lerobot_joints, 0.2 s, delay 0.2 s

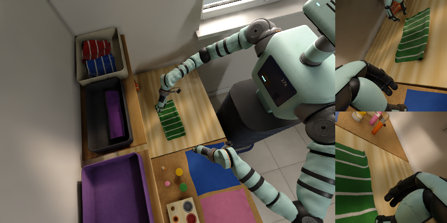R joints 39 31 -29 77 75 -66 -5, 568 -152 77, 6 4 -100, 68 73 7, 26, tips 13 20 104, 18 59 106, 3 59 106. L joints 39 62 -52 121 63 -63 47, 427 170 122, 0 0 -100, -80 61 0, 26, tips 13 -20 104, 18 -59 105, 3 -59 105. Torso joints 299. Base. Camera 573 258 955, -3 -40 -92, -97 23 -7
{"right_j1.pos": 39.4, "right_j2.pos": 31.1, "right_j3.pos": -28.8, "right_j4.pos": 77.4, "right_j5.pos": 75.4, "right_j6.pos": -66.4, "right_j7.pos": -4.8, "right_grip.pos": 32, "right_thumb_x.pos": 12.9, "right_thumb_y.pos": 20.2, "right_thumb_z.pos": 104.2, "right_index_x.pos": 17.7, "right_index_y.pos": 58.9, "right_index_z.pos": 105.6, "right_middle_x.pos": 3.4, "right_middle_y.pos": 59.1, "right_middle_z.pos": 105.6, "left_j1.pos": 39.0, "left_j2.pos": 62.0, "left_j3.pos": -52.2, "left_j4.pos": 120.6, "left_j5.pos": 63.1, "left_j6.pos": -62.8, "left_j7.pos": 47.1, "left_grip.pos": 32, "left_thumb_x.pos": 12.6, "left_thumb_y.pos": -19.9, "left_thumb_z.pos": 104.5, "left_index_x.pos": 17.5, "left_index_y.pos": -58.6, "left_index_z.pos": 105.4, "left_middle_x.pos": 3.0, "left_middle_y.pos": -58.6, "left_middle_z.pos": 105.4, "t1.pos": 298.8, "forward.pos": 0.0, "left.pos": 0.0, "turn_left.pos": 0.0}

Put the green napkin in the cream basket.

{"right_j1.pos": 42.2, "right_j2.pos": 31.2, "right_j3.pos": -30.9, "right_j4.pos": 76.1, "right_j5.pos": 86.1, "right_j6.pos": -73.5, "right_j7.pos": -13.9, "right_grip.pos": 33, "right_thumb_x.pos": 12.9, "right_thumb_y.pos": 20.3, "right_thumb_z.pos": 104.2, "right_index_x.pos": 17.7, "right_index_y.pos": 58.9, "right_index_z.pos": 105.7, "right_middle_x.pos": 3.6, "right_middle_y.pos": 59.3, "right_middle_z.pos": 105.3, "left_j1.pos": 39.0, "left_j2.pos": 62.0, "left_j3.pos": -52.2, "left_j4.pos": 120.6, "left_j5.pos": 63.1, "left_j6.pos": -62.8, "left_j7.pos": 47.1, "left_grip.pos": 33, "left_thumb_x.pos": 13.0, "left_thumb_y.pos": -20.0, "left_thumb_z.pos": 104.6, "left_index_x.pos": 17.6, "left_index_y.pos": -58.6, "left_index_z.pos": 105.4, "left_middle_x.pos": 3.2, "left_middle_y.pos": -57.8, "left_middle_z.pos": 105.7, "t1.pos": 298.8, "forward.pos": 0.0, "left.pos": 0.1, "turn_left.pos": 0.0}
